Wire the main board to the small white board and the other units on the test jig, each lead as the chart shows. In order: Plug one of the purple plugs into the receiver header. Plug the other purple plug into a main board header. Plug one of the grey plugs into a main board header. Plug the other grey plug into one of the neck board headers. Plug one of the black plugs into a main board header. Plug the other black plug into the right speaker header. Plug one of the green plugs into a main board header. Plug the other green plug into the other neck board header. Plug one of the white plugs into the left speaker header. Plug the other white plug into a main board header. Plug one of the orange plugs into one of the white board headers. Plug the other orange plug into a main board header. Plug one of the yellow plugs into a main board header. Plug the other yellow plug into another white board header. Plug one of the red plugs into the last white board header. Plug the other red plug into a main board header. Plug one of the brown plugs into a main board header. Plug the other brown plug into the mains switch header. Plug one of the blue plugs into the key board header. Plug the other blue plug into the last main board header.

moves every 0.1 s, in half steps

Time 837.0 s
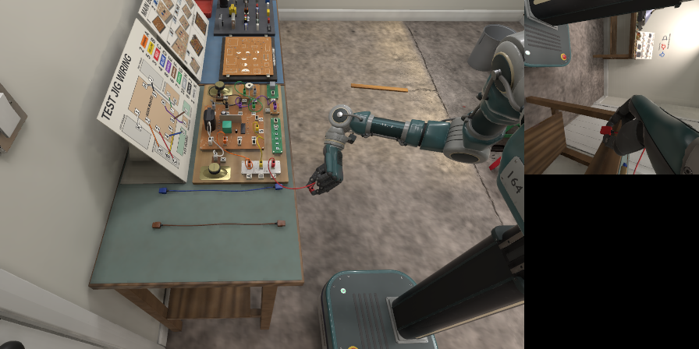C555 R542699377433568470541501409004t513532625i517557626m506545562r489543556l478542551e630645377

R497454499499510498500
R497454499500510500500
R496454500502512499500
R496454500502512499500e511498491
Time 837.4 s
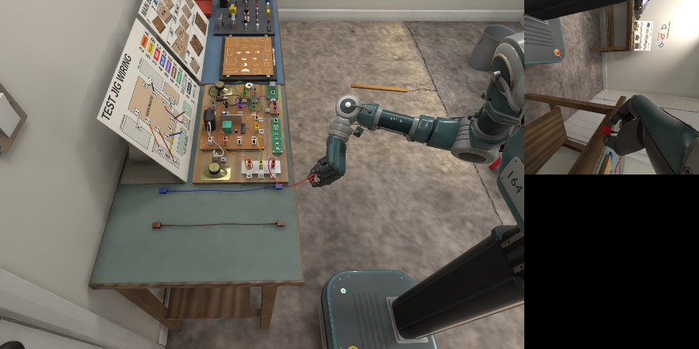C555 R541689377431569476533501406004t513532625i517557626m506545562r489543556l478542551e634644376

R494454501500512500500
R491456501499510498500
R489458502499510498500
R486460504502510499500
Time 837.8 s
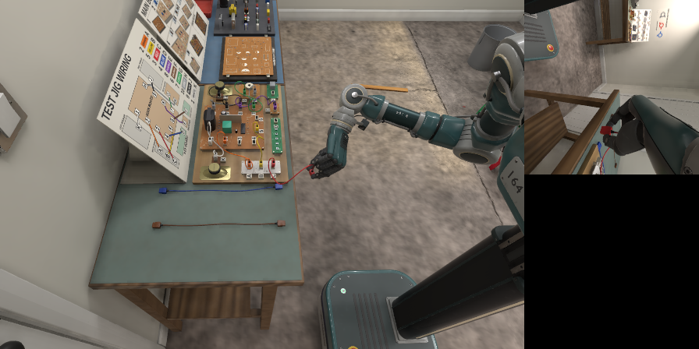C555 R539680378430570482525500403004t513532625i517557626m506545562r489543556l478542551e635644375

R483462503502510499500
R481462504499510498500
R480462505499510498500e484506505
R480460505500510500500
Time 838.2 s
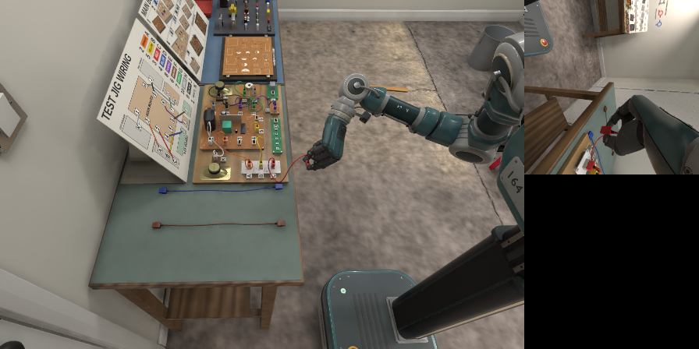C555 R535671380430571487518500402004t513532625i517557626m506545562r489543556l478542551e633644376

R481462504500510500500
R481462504502508499500
R478464506501508497500
R474466508499508498500
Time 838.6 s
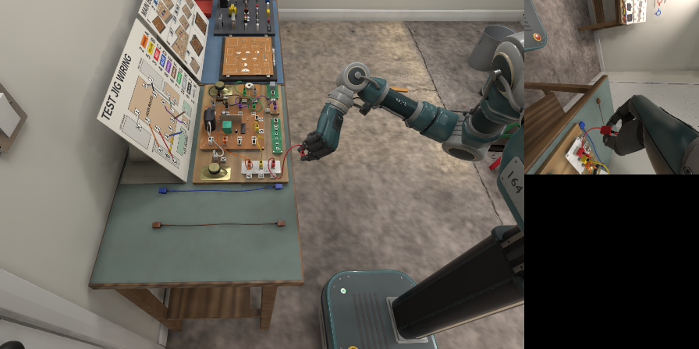C555 R530663382431572492511500401004t513532625i517557626m506545562r489543556l478542551e630645378

R471470510500508500500
R468472509502506499500
R467476510501504497500
R463478512e458502520
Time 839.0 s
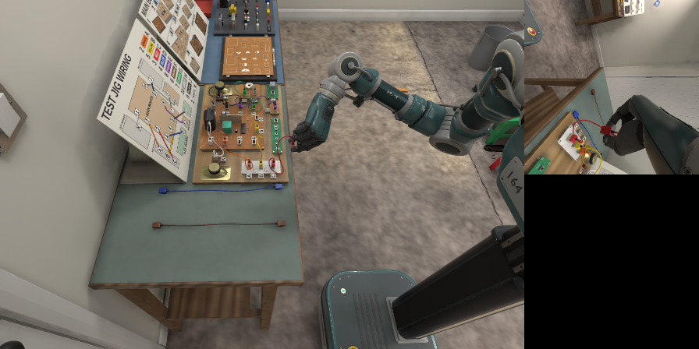C555 R523658384431573495507500400004t513532625i517557626m506545562r489543556l478542551e623645383

R461480513500504500500
R461482513
R463482512502504499500
R463484512501504497500
